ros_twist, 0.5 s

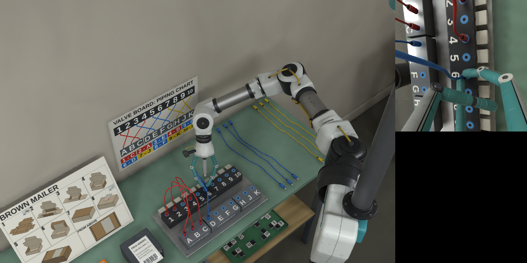R 491 -246 85, -13 33 -93, 34 -87 -36, 36, tips 0 54 154, 10 4 200, -8 3 199. Base. Camera 153 752 1565, 23 -63 -74, -95 -32 -2

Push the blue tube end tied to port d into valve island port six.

twist: {linear: {x: 0.001, y: -0.002, z: -0.006}, angular: {x: 0.00, y: 0.00, z: 0.00}}
gripper: {position: 0.040}
thumb: {thumb_x: 0.000, thumb_y: 0.000, thumb_z: 0.000}
index: {index_x: -0.003, index_y: 0.003, index_z: 0.001}
middle: {middle_x: 0.001, middle_y: 0.004, middle_z: 0.000}
cmd_vel: {linear: {x: 0.000, y: 0.000}, angular: {z: 0.000}}
